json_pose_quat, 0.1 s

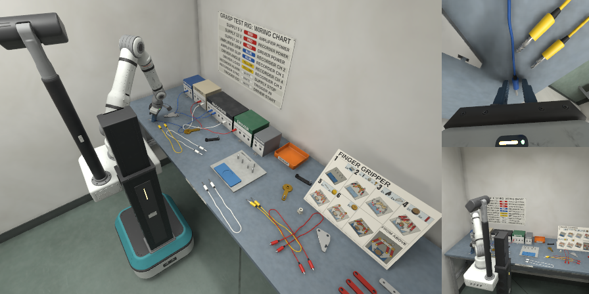R 359 -284 19, 24 24 -94, -71 71 0, 28. Base. Camera -1013 105 1015, 60 -42 -68, -56 -83 1
{"arm": {"position": [0.359, -0.284, 0.019], "rotation": [0.157, -0.376, 0.911, 0.067], "gripper": 0.028}, "base": [0.000, 0.000, 0.000]}

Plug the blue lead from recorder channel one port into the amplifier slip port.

{"arm": {"position": [0.359, -0.284, 0.013], "rotation": [0.157, -0.376, 0.911, 0.066]}}
